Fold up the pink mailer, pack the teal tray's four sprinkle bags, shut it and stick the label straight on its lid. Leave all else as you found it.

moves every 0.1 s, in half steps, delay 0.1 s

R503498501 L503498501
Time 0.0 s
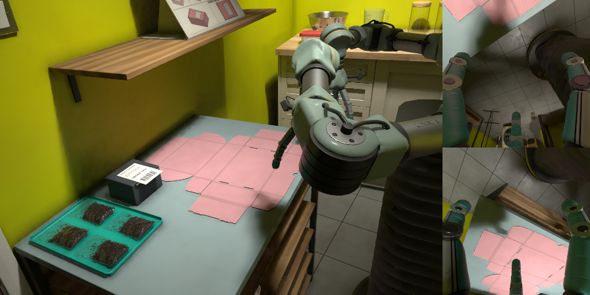C528 R582620523500600500453500412142t500418647i571541647m429541647e631573572 L545610430500600500547500588142t500582647i571459647m429459647e539566361

E499490
E496464
E492432
E489407
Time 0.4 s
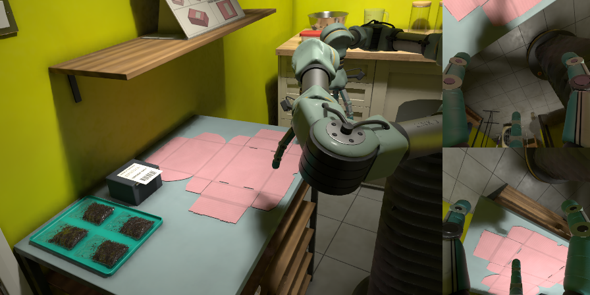C528 R582620523500600500453500412142t500418647i571541647m429541647e632573572 L545610430500600500547500588142t500582647i571459647m429459647e539566361

E488401
E490416
E494447
hold
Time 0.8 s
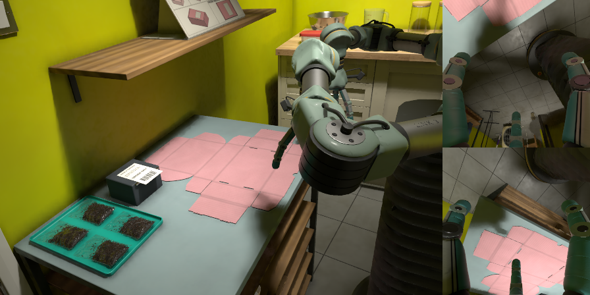C528 R582620523500600500453500412142t500418647i571541647m429541647e632573572 L545610430500600500547500588142t500582647i571459647m429459647e539566361

hold
hold
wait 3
E500503
E504521
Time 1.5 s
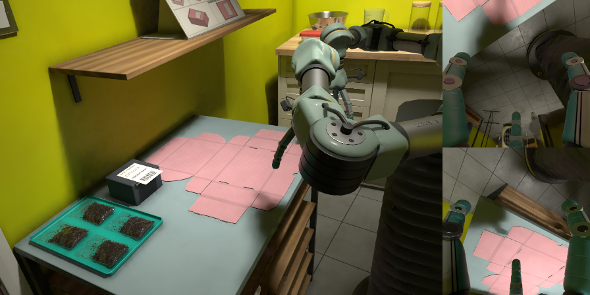C528 R582620523500600500453500412142t500418647i571541647m429541647e632573572 L545610430500600500547500588142t500582647i571459647m429459647e539566361

E512551
E520585
E526610
E528621
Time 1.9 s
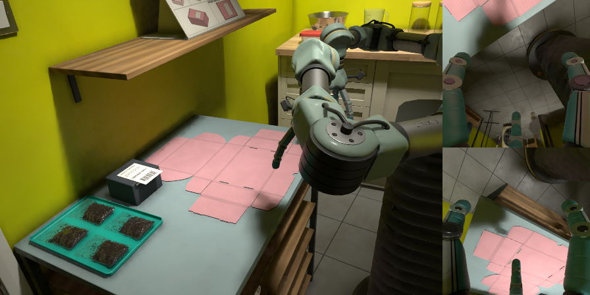C528 R582620523500600500453500412142t500418647i571541647m429541647e632573572 L545610430500600500547500588142t500582647i571459647m429459647e539566361

E526614
E521589
E513554
hold
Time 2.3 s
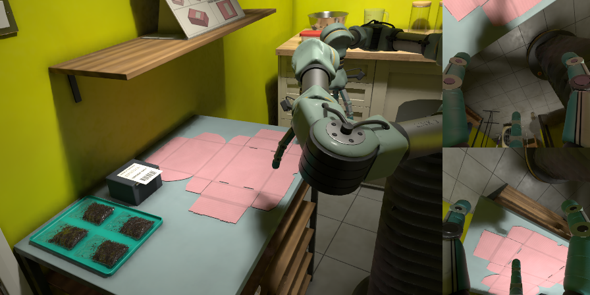C528 R582620523500600500453500412142t500418647i571541647m429541647e632573572 L545610430500600500547500588142t500582647i571459647m429459647e539566361

hold
hold
hold
hold
hold
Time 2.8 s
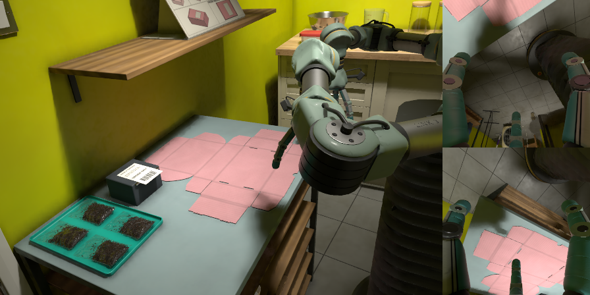C528 R582620523500600500453500412142t500418647i571541647m429541647e632573572 L545610430500600500547500588142t500582647i571459647m429459647e539566361

B501499500
B504493500
B511483500
B518471500
B524461500
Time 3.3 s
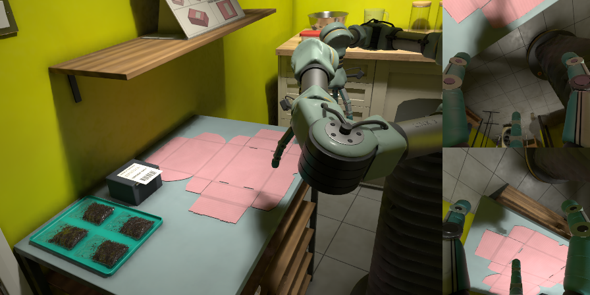C528 R582620525500600501453501412142t500418647i571541647m429541647e631573576 L545610432500600501547500588142t500582647i571459647m429459647e538566365

B529454500
B532449500
B533448500
B532450501
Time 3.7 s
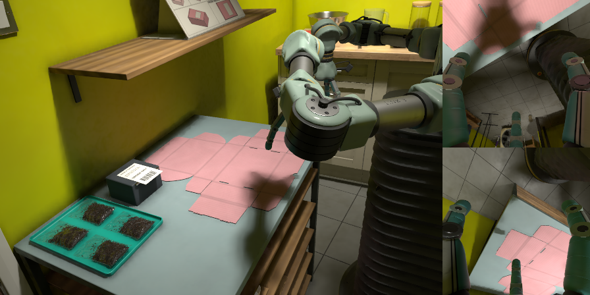C528 R581621550500600500453500412142t500418647i571541647m429541647e630573598 L543610457500600500547500588142t500582647i571459647m429459647e536566388

B529455500
B524461500
B518470500
B512481500
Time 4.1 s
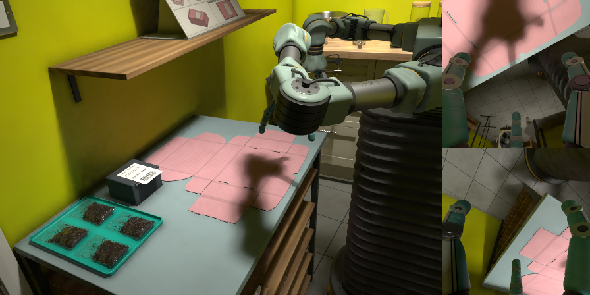C528 R579621573500600500453500412142t500418647i571541647m429541647e628573621 L541610480500600499547501588142t500582647i571459647m429459647e535566411

R502494490
hold
hold
hold
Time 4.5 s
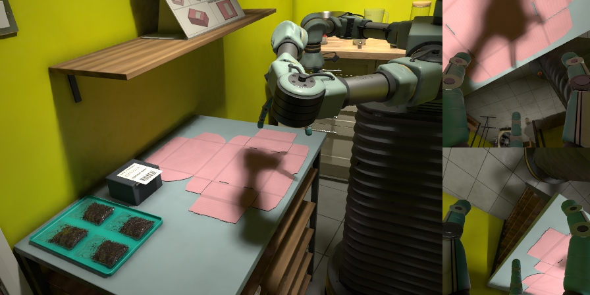C528 R579620578500600500453500412142t500418647i571541647m429541647e627573627 L541610485500600500547500588142t500582647i571459647m429459647e535566416

hold
hold
hold
hold
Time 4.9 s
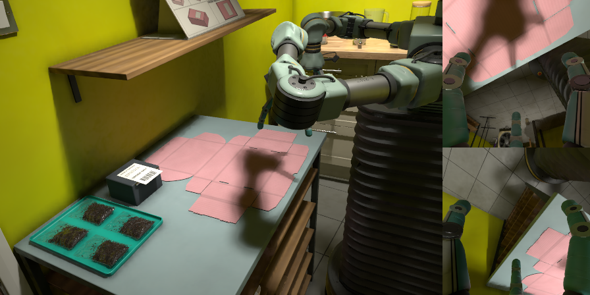C528 R578620578500600500453500412142t500418647i571541647m429541647e627573627 L541610485500600500547500588142t500582647i571459647m429459647e535566417

hold
R502498499 L502498499
R503506501e497510499 L503506501e498508505
R503522501e497524499 L503520501e498524505
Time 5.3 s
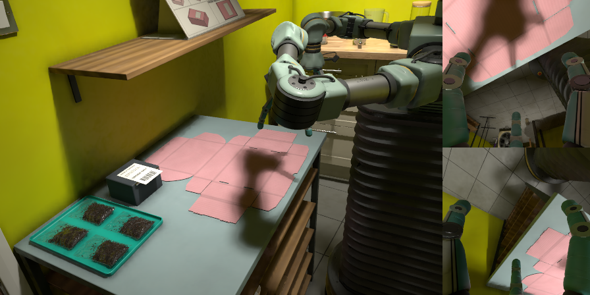C528 R578620578500600500453500412142t500418647i571541647m429541647e627573627 L541610485500600500547500588142t500582647i571459647m429459647e535566416

R503538501e497540499 L503538501e499540503
R502550499e497552499 L502550499e499552503
R502560499e499560498 L502562499e500560500
R502560499e499560498 L502560499e500560500
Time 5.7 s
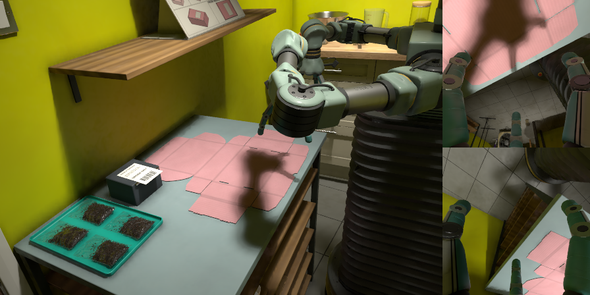C528 R578628578500600500453500412142t500418647i571541647m429541647e627582627 L541618485500600500547500588142t500582647i571459647m429459647e535575416

R502556499e499558498 L502556499e500558500
R502552499e500554500 L502550499e499556503
R502548499e499552498 L503546501e499552503
R502548499e499552498 L503548501e499552503
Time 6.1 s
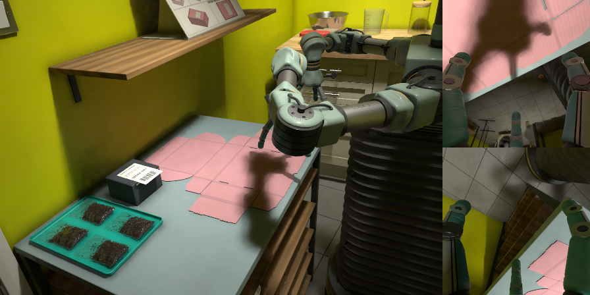C528 R578639578500600500453500412142t500418647i571541647m429541647e627592627 L541628485500600500547500588142t500582647i571459647m429459647e535585416

R503542501e499548498 L503542501e499546503
R503542501e500546500 L502542499e499548503
R503538501e497544499 L502538499e499544503
R502528499e497536499 L502528499e499536503
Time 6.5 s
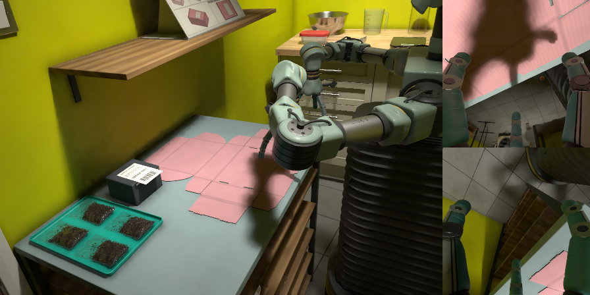C528 R578647578500600500453500412142t500418647i571541647m429541647e627600627 L541637485500600500547500588142t500582647i571459647m429459647e535593416

R502512499 L503512501
L503500501
hold
hold
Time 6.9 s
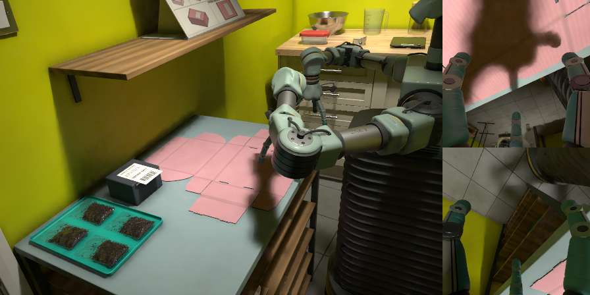C528 R578650578500600500453500412142t500418647i571541647m429541647e627602627 L541639485500600500547500588142t500582647i571459647m429459647e535596417

hold
hold
R495500507496496505500t500505500i496498500m504498500 L498498501500494500500t500494500i495503500m505503500
R489500517492490511500 L494498501500488500500t500488500i489506500m511506500
R481500528487484518500t500504500i496498500m504498500 L490498503500482500500t500489500i490506500m510506500
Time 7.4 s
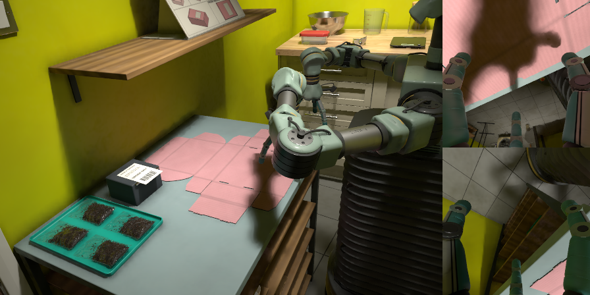C528 R578650578500600499453499412142t500420647i570540647m430540647e628603627 L541640485500600500546500589142t500580647i570460647m430460647e535596417

R476500535483480523500t500503500i497498500m503498500 L487496505500476500500t500491500i491505500m509505500
R473500539480478526500t500503500i496498500m503498500 L484496504500472500500t500494500i490506500m510506500
R471500540481476528500t500503500i497498500m503498500 L484498504500470500500t500495500i490506500m510506500
R470502536481476528500t500503500i497498500m503498500 L483500502500472500500t500495500i491505500m509505500
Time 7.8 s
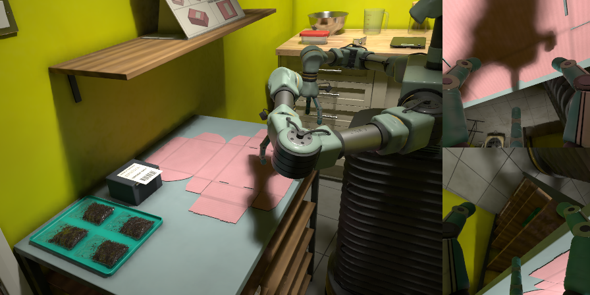C528 R573650584488599489465485408133t500425647i564537647m436537647e636607631 L538639486500600500534500594115t500567647i556468647m444468647e534596417

R469502532481476528500t500503500i497498500m503498500 L481500503500472500500t500493500i490506500m510506500
R471504531481476528500t500503500i497498500m503498500 L481500503500472500500t500492500i490506500m510506500
R473504530481476528500t500503500i497498500m503498500 L481500503498470501500t500492500i490506500m510506500
R476506526481476528500t500503500i497498500m503498500 L481500503499470503500t500491500i490506500m510506500
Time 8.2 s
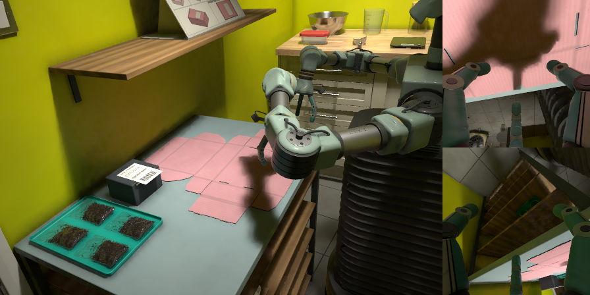C528 R567651590472592472486468407123t500430647i560534647m440534647e646614634 L534640486501600500514500599087t500557647i542476647m458476647e534597418

R476504524479476529500t500503500i497498500m503498500 L480500501501470502500t500491500i496502500m504502500
R475506522479476529500t500503500i497498500m503498500 L480498501500470500500t500492500i495503500m505503500
R477508521481476528500t500503500i497498500m503498500 L478498500500472500500t500489500i496502500m504502500
R477510521481476528500t500503500i497498500m503499500 L479498502500472500500t500497500i494503499m506503499
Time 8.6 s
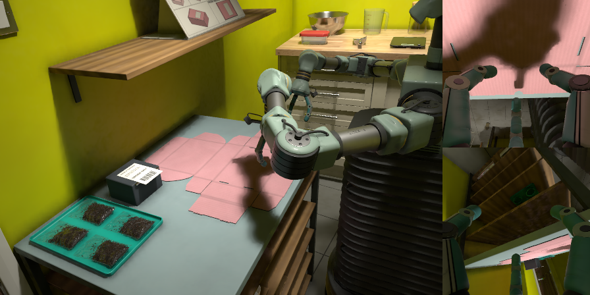C528 R562652594463582456507455411115t500434647i556532647m444532647e651621634 L530640487501600500495500600069t500546647i535480647m465480647e534597419

R478510518481476528500t500503500i497498500m503499500 L479498502500472500500t500486497i480511494m520511494
R479510516479476529500t500503500i497498500m503498500 L479498502500470500500t500497499i498501499m502501499
R481508512481476528500t500503500i496498500m503498500 L479500502501470502500t500498500i505497501m495497501
R485508510481478528500t500503500m503498500 L479500502501470502500t500502501
